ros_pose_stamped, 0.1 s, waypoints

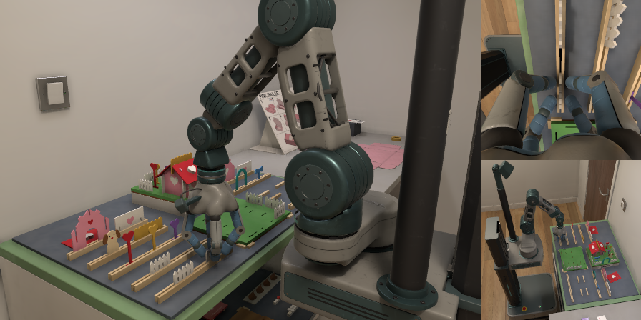R 341 141 44, 0 0 -100, 71 -71 0, 29, tips 0 -24 157, 24 0 158, 0 24 157, -24 0 157. Base. Camera -152 761 470, 54 -80 -27, -83 -56 0
pose: {position: {x: 0.3408, y: 0.1409, z: 0.0441}, orientation: {x: 0.924, y: 0.382, z: -0.001, w: 0.000}}
gripper: {position: 0.0288}
thumb: {thumb_x: 0.0000, thumb_y: -0.0239, thumb_z: 0.1570}
index: {index_x: 0.0237, index_y: 0.0000, index_z: 0.1576}
middle: {middle_x: 0.0000, middle_y: 0.0240, middle_z: 0.1574}
ring: {ring_x: -0.0240, ring_y: 0.0000, ring_z: 0.1570}
base: {forward: 0.0000, left: 0.0000, turn_left: 0.000}

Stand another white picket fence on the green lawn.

pose: {position: {x: 0.3411, y: 0.1399, z: 0.0424}, orientation: {x: 0.924, y: 0.383, z: 0.002, w: -0.001}}
index: {index_x: 0.0244, index_y: 0.0000, index_z: 0.1575}
middle: {middle_x: 0.0000, middle_y: 0.0239, middle_z: 0.1574}
ring: {ring_x: -0.0239, ring_y: 0.0000, ring_z: 0.1570}
base: {forward: 0.0008, left: 0.0000, turn_left: 0.000}
